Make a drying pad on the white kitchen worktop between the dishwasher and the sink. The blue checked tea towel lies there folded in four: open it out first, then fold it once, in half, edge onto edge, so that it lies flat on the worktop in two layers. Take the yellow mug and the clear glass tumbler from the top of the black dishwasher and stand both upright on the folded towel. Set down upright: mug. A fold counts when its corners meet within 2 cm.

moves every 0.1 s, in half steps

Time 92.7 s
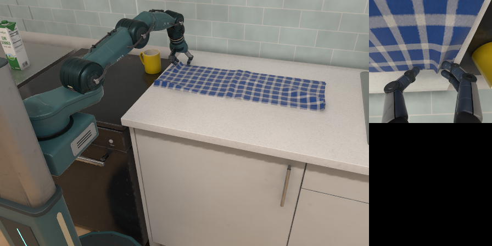C536 R491653586512593534406499535040t500473622i510527623m490526623e452595519

R504500494
hold
hold
hold
R497498499t500505500i500495500m500495500
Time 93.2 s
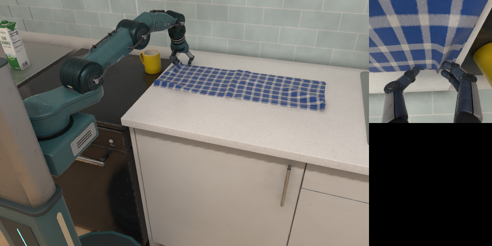C536 R492654586512593534406499535040t500473622i510527623m490526623e452595519

R496498500
R493498498t500505500i500495500
R493498498t500505500i500495500m500496500
R495498498t500505500i500495500m500496500
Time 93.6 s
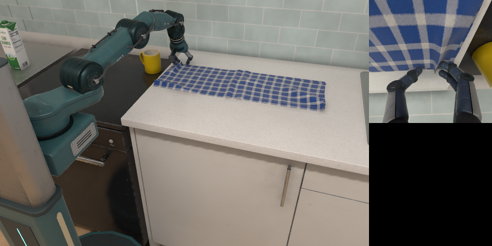C536 R491653586512593534406499535029t500478622i510522623m490521623e452595519

R493498498t500505500i500495500m500496500
R493498498t500505500i500494500m500496500
R493498498t500505500i500494500m500496500
R493498498t500505500i500494500m500496500
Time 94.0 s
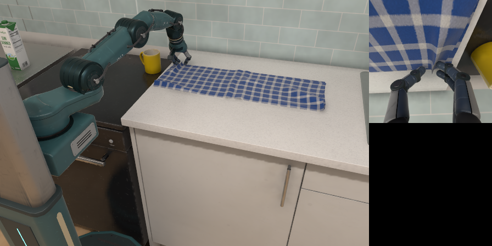C536 R490653586512593534406499535017t500484622i510515623m490517623e451594519

R493498498t500505500i500494500m500496500
R494498500t500505500i500494500m500496500
R494498500t500505500i500494499m500496500
Rt500505500i500494499m500496500
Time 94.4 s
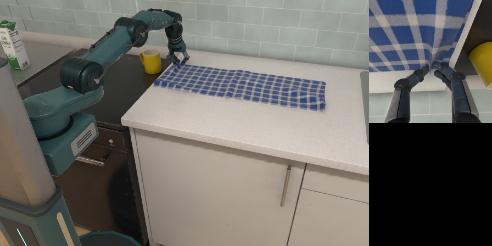C536 R489653587512593534406499535005t500490622i510509623m490512623e451593519

Rt500505500i500494500m500496500
Rt500505500m500496500
Rt500506500i500494500m500495500
Rt500507499i500493499m500495500
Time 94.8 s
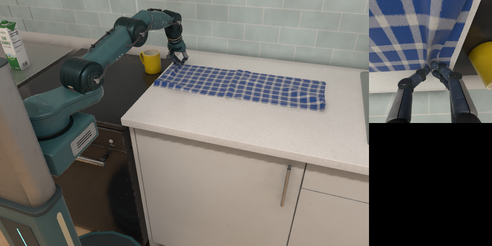C536 R488653587512593534406499535001t500493624i510506625m490509624e451593519

Rt500502499m500494500
Rt500502498i500496498m500493499
Rm500492499
Rt500505498i500495498
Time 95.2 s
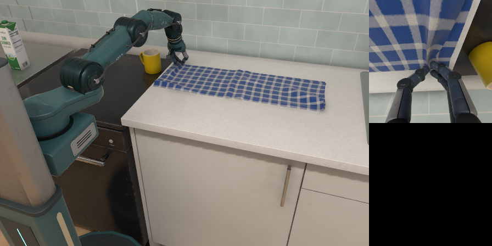C536 R488653587512593534406499535000t500491624i510506625m490505625e451593519

Rt500517492i500486494m500490495
Rt500527484i500478488m500483489
Rt500532478i500474484m500478485
hold
